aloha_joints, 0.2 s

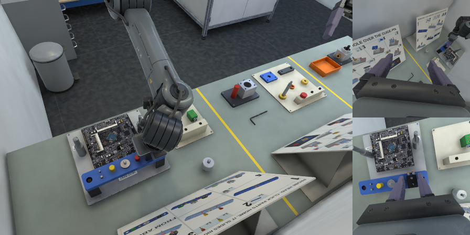R joints 5 10 7 68 43 -103 -45, 320 -412 985, -42 8 -90, 18 98 0, 35. L joints 19 35 -23 105 -66 -18 -125, 495 107 1239, 32 -68 -66, -84 -53 15, 94. Torso joints 771. Base. Camera 618 -595 1563, -45 43 -79, 62 78 7
[0.336, 0.611, -0.400, 1.825, -1.149, -0.319, -2.190, 1.00, 0.095, 0.176, 0.128, 1.180, 0.752, -1.805, -0.777, 0.37, 0.771, 0.000, 0.000, 0.000]

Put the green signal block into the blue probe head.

[0.334, 0.611, -0.400, 1.824, -1.147, -0.319, -2.191, 1.00, 0.070, 0.207, 0.078, 1.247, 0.809, -1.876, -0.863, 0.47, 0.772, 0.000, 0.000, 0.000]
